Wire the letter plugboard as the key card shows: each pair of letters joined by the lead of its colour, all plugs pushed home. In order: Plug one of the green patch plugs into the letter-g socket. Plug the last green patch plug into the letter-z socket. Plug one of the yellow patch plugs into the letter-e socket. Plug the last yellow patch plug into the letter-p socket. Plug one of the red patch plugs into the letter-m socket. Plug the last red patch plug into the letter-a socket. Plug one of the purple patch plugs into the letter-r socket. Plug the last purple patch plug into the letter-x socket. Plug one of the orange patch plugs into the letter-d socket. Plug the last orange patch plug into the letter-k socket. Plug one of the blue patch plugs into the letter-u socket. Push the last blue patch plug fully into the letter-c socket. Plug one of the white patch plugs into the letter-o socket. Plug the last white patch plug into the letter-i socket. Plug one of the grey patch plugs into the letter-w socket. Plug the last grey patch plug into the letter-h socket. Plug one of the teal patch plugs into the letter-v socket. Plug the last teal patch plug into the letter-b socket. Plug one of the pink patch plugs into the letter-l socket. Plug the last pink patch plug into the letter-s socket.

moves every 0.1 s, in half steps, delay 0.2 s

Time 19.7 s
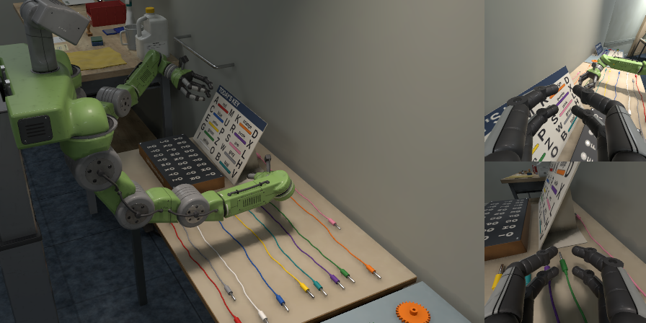C529 R520742656480543588598500522020t518482647i518518647m482518647r482482647e466706562 L469687723581530449447500415021t518518647i518482647m482482647r482518646e392680683

R498546507
R495534516504500499500
R494518521502500499500
R493508519
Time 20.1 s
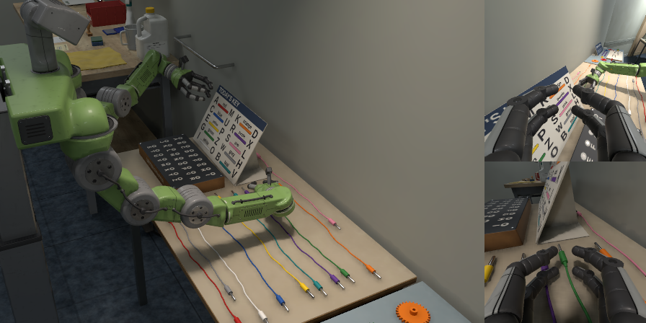C529 R520752657479537590597500523020t518482647i518518647m482518647r482482647e468706564 L469687723581530449447500415021t518518647i518482647m482482647r482518646e392680683

R493504513
hold
hold
hold
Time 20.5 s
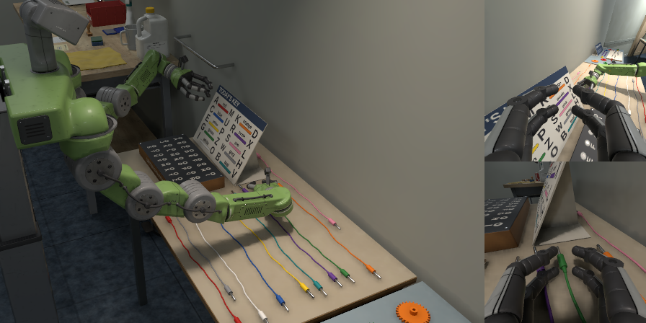C529 R520753660479537591597500522020t518482647i518518647m482518647r482482646e470705566 L469687723581530449447500415021t518518647i518482647m482482647r482518646e392680683

R494504502
R494504506
R494504506
R493504504
hold
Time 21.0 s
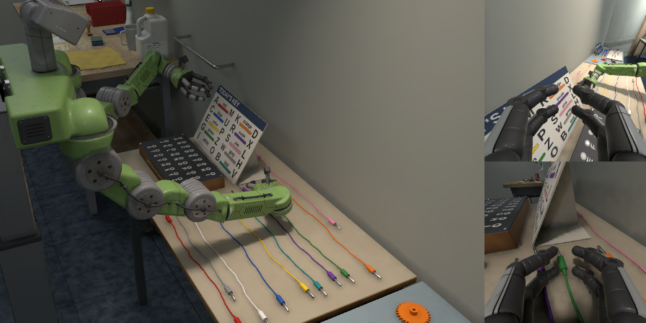C529 R519753662479537591597500522020t518482647i518518647m482518646r482482646e470704567 L469687723581530449447500415021t518518647i518482647m482482647r482518646e392680683

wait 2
Rr500498501
R495504497m500501501
R496504495
R496504493
R495504491m500502500
hold
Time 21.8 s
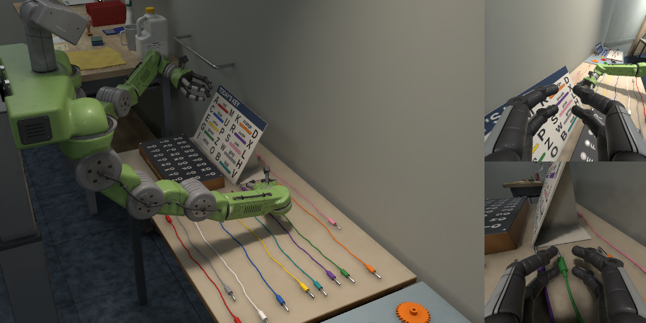C529 R519753662479537591597500522020t518482647i518518647m482518647r482482647e469705567 L469687723581530449447500415021t518518647i518482647m482482647r482518646e392680683

hold
hold
Rr500497501
hold
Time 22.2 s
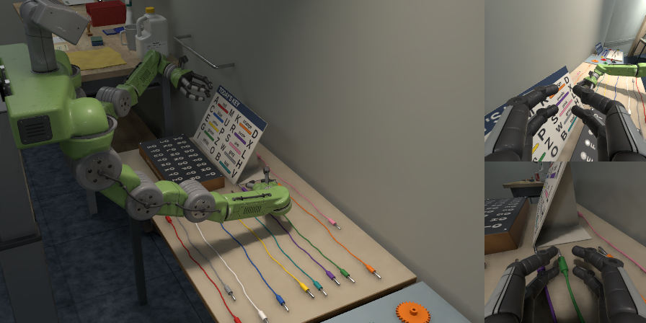C529 R519753662479537591597500522020t518482647i518518647m482519647r482482647e469705566 L469687723581530449447500415021t518518647i518482647m482482647r482518646e392680683

Rm500499500
R498504492
Rr500497500
R499504490
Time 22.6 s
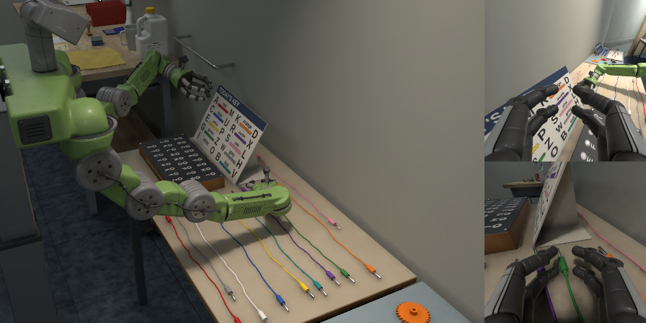C529 R519753662479537591597500522020t518482647i518518647m482519647r482482647e469705566 L469687723581530449447500415021t518518647i518482647m482482647r482518646e392680683

R499504490
R499504490
Rr500499500
hold
